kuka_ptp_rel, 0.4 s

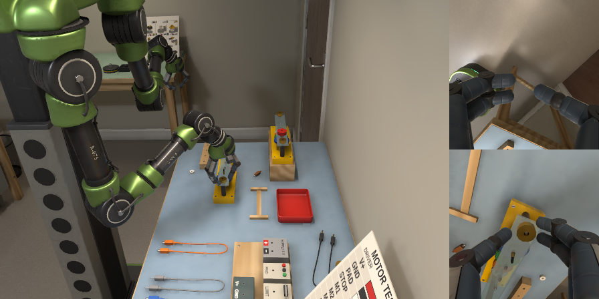R joints -47 -2 119 -11 -78 -164, 376 68 98, 0 0 -100, -87 -49 1, 32, tips 0 -25 146, 12 24 147, -12 24 147. L joints 95 22 94 35 -95 127, 100 759 142, 0 0 -100, 85 53 0, 22, tips 0 20 130, 12 -19 130, -12 -19 131. Torso joints 596. Base. Camera 499 -1005 851, -9 85 -51, 100 7 -5

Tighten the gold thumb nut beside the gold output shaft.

R: PTP_REL {A1 0.05, A2 -0.01, A3 0.08, A4 0.04, A5 -0.07, A6 -0.06}
R: GRIP(21.3)
R: SET_thumb({thumb_x 0.0, thumb_y 5.2, thumb_z 0.0})
R: SET_index({index_x 0.0, index_y -5.3, index_z 0.1})
R: SET_middle({middle_x 0.0, middle_y -5.5, middle_z 0.1})
L: GRIP(22.2)
